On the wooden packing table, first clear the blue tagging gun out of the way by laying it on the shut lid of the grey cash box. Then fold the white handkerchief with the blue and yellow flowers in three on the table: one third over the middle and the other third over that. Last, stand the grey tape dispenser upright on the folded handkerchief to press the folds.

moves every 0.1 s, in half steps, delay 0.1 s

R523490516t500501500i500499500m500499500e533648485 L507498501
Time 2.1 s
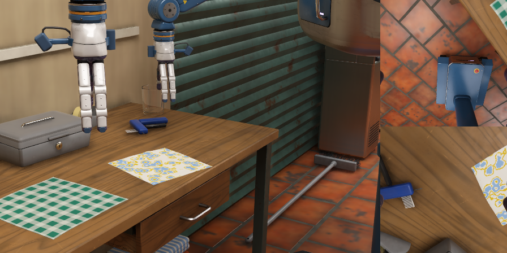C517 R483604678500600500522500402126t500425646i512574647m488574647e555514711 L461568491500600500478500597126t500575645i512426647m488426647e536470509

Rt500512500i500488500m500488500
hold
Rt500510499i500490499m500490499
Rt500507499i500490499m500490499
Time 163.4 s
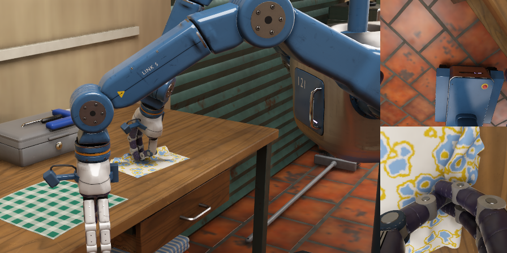C517 R469636632478590537434459563000t500495646i512499646m488502647e524511619 L461625491500600500478500597126t500575645i512426647m488426647e536528508

hold
hold
R502494504498484496500
R499490507498470490500
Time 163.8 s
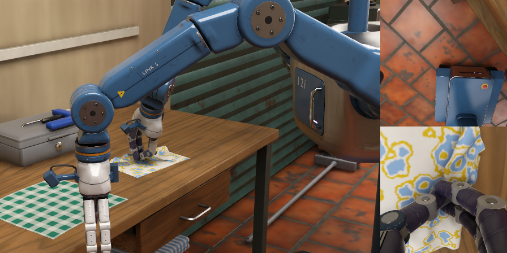C517 R469636632478591536433459561000t500495646i512499646m488502647e524511619 L461625491500600500478500597126t500575645i512426647m488426647e536528508

R498488510498466486500
R498486510498466486500
R497486508499466487500
R497488508499464487500
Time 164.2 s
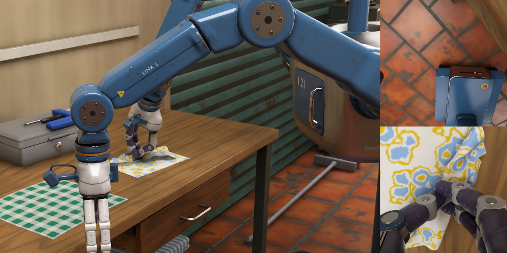C517 R467633633479594528414469540000t500495646i512499646m488503647e525509629 L461625491500600500478500597126t500575645i512426647m488426647e536528508

R498490510499464487500
R496490511499464487500
R496490511500464489500
R498492510498466490500
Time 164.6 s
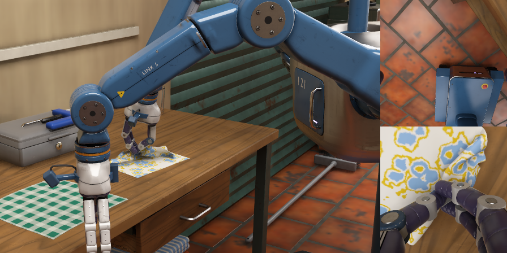C517 R466632634481596522404477518000t500495646i512499646m488503648e525508636 L461625491500600500478500597126t500575645i512426647m488426647e536528508

R497492512498464490500
R497492512500464489500
R497492512500464491500
R498492510500464491500
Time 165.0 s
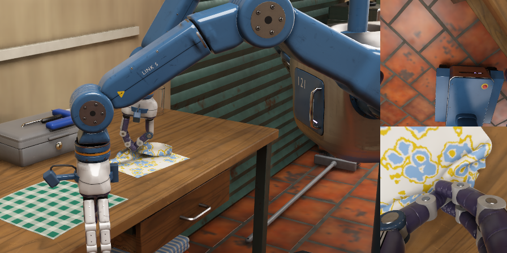C517 R464630635484598515402485489000t500495646i512499646m488503648e525509645 L461625491500600500478500597126t500575645i512426647m488426647e536528508

R498490510499466492500
R498492510499470492500
R501496508499482494500
R504498505
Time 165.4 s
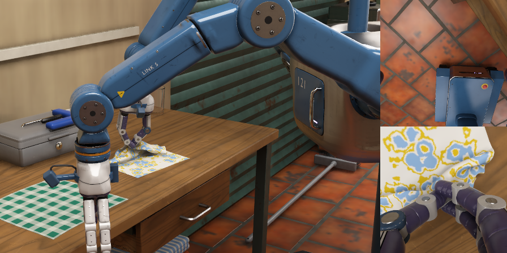C517 R463629636486598511405490469000t500495646i512499646m488503648e526509649 L461625491500600500478500597126t500575645i512426647m488426647e536528508

hold
hold
hold
R495500513498510501500
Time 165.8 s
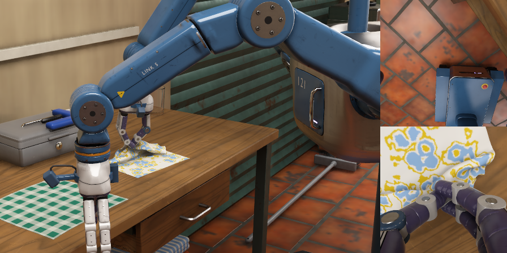C517 R463629636487599511406491468000t500495646i512499646m488503648e525510649 L461625491500600500478500597126t500575645i512426647m488426647e536528508

R486502522498518501500
R482502523496520500500
R482502523496520500500
R482502523496520502500
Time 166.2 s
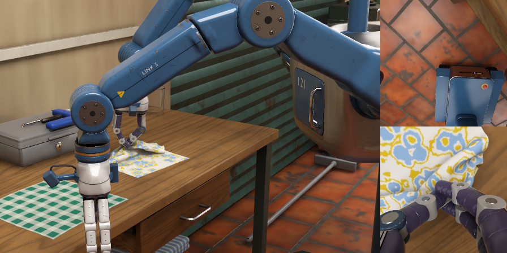C517 R459629639488599509403491480000t500495646i512499646m488503648e524512651 L461625491500600500478500597126t500575645i512426647m488426647e536528508

R485502520498520501500
R493500514
R501498506500504500500
hold
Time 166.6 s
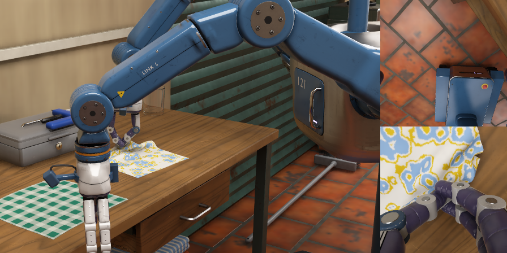C517 R455630642489599509401490491000t500495646i512499646m488503648e522515654 L461625491500600500478500597126t500575645i512426647m488426647e536528508

hold
hold
hold
R506496504499514503500
R508494503497530503500
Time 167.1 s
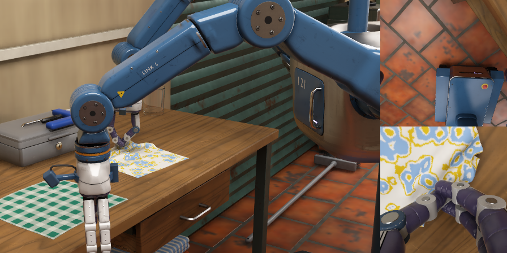C517 R455630642489599509401490492000t500495646i512499646m488503648e522515654 L461625491500600500478500597126t500575645i512426647m488426647e536528508

R508494503498536505500
R506494504498536505500
R505494502498536505500
R507494501495536504500
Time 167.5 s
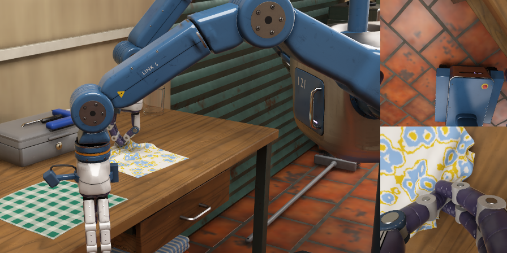C517 R455629642488599510403486521000t500495646i512499646m488503648e523514653 L461625491500600500478500597126t500575645i512426647m488426647e536528509

R508494503495536504500
R508494503498536505500
R508494503498536505500
R507494501498534505500
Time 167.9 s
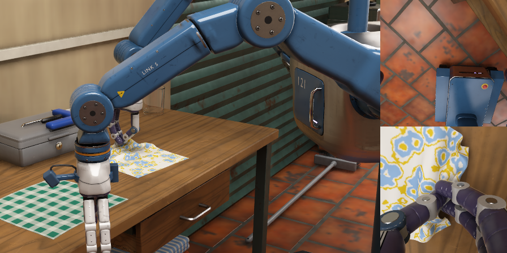C517 R456628641487599511411484543000t500495646i512499646m488503647e523513653 L461625491500600500478500597126t500575645i512426647m488426647e536528509

R507494501496534506500
R508496503496536506500
R510496502496536506500
R512496501497534508500
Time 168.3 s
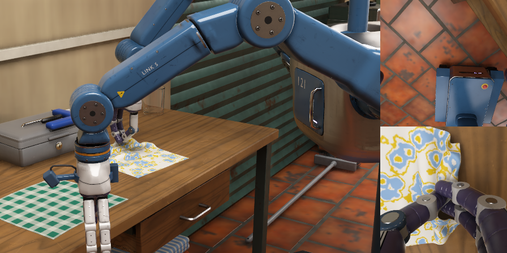C517 R456628641486598511426482565000t500496646i512499646m488502647e524512653 L461625491500600500478500597126t500575645i512426647m488426647e536528509

R512496501497534508500
R510496502497536508500
R510496502496536506500
R512496501496536506500
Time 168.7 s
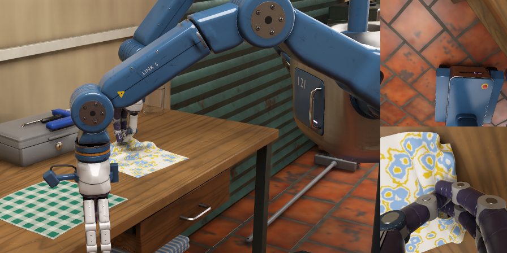C517 R457627640483598513447480582000t500496646i512499646m488502647e525511652 L461625491500600500478500597126t500575645i512426647m488426647e536528509

R510496502499534507500
R509496500499534507500
R511498500496534506500
R510498502496528506500
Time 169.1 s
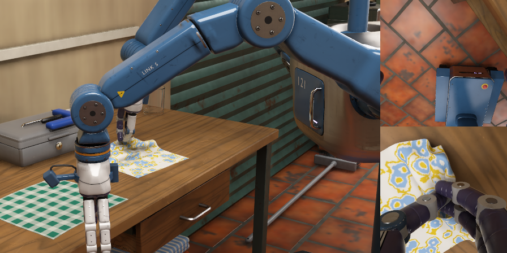C517 R458627639482597515474481594000t500496646i512499646m488502647e526510650 L461625491500600500478500597126t500575645i512426647m488426647e536528509

R509498505500516504500
hold
R506498504500502500500
hold
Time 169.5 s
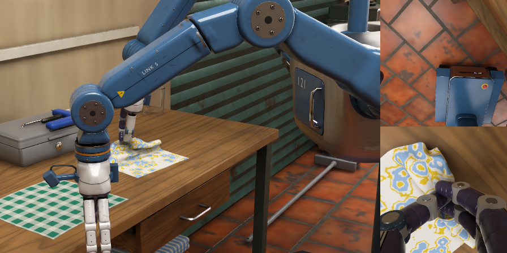C517 R459626639481597516481481596000t500496646i512499646m488502647e526509650 L461625491500600500478500597126t500575645i512426647m488426647e536528509

hold
hold
hold
hold
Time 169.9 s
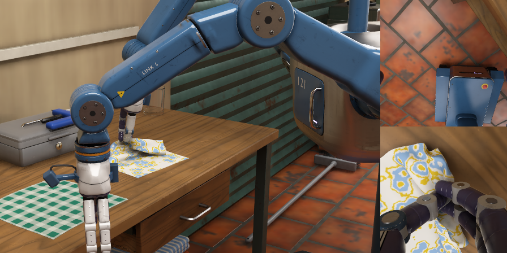C517 R459626639482597516481481596000t500496646i512499646m488502647e526509650 L461625491500600500478500597126t500575645i512426647m488426647e536528509

hold
hold
hold
hold
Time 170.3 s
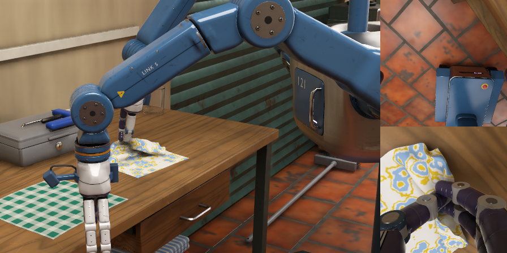C517 R459626639482597516481481596000t500496646i512499646m488502647e526509650 L461625491500600500478500597126t500575645i512426647m488426647e536528509

hold
hold
hold
R501502506501486497500
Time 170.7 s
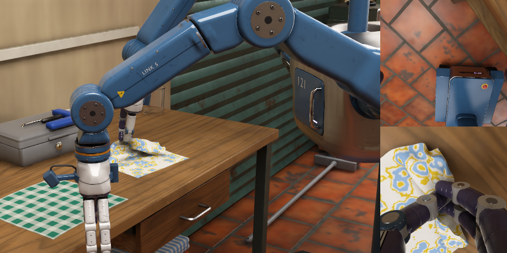C517 R459626639482597516481481596000t500496646i512499646m488502647e526509650 L461625491500600500478500597126t500575645i512426647m488426647e536528509

R498504510501472493500
R496504511503468492500
R498502510503468492500
R498502510503468492500
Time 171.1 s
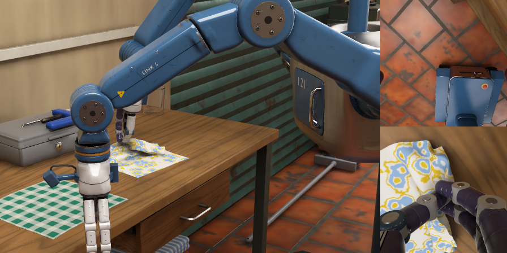C517 R457628640483598513462481590000t500496646i512499646m488502647e525511651 L461625491500600500478500597126t500575645i512426647m488426647e536528508

R498504510503468492500
R496504511503468492500
R496504511503468492500
R497504512502466495500
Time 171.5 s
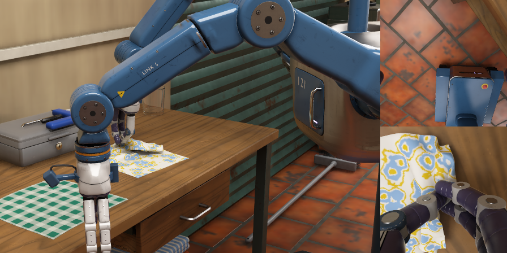C517 R455629642487598511440483578000t500496646i512499646m488502647e523513653 L461625491500600500478500597126t500575645i512426647m488426647e536528508

R499506512502466495500
R497506512504468494500
R497506512504468494500
R497504512502470495500
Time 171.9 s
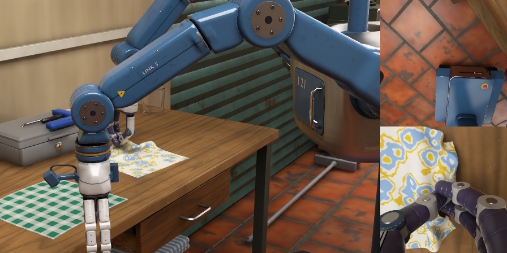C517 R454630643488599510421485560000t500496646i512499646m488502647e522515654 L461625491500600500478500597126t500575645i512426647m488426647e536528508

R499504512503474497500
R501502508501484497500
hold
hold
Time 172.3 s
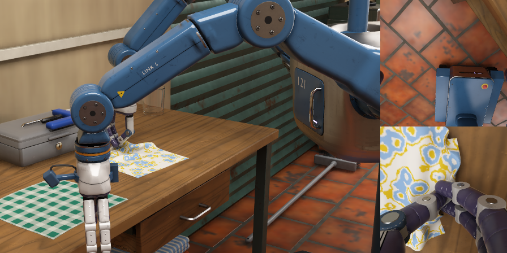C517 R452631644490599509412487546000t500496646i512499646m488503647e520517655 L461625491500600500478500597126t500575645i512426647m488426647e536528508

hold
R519490494508498508500
R533484485513494514500
R539484480514496516500
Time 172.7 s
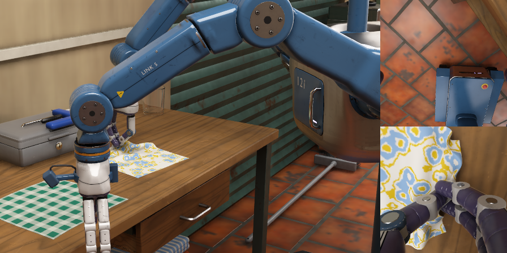C517 R455630642484598513412480544000t500496646i512499646m488503647e523514653 L460625491500600500478500597126t500575645i512426647m488426647e536528509

R539490479514498516500
R537498479513498514500
R537506479512500512500
R537512479509500511500
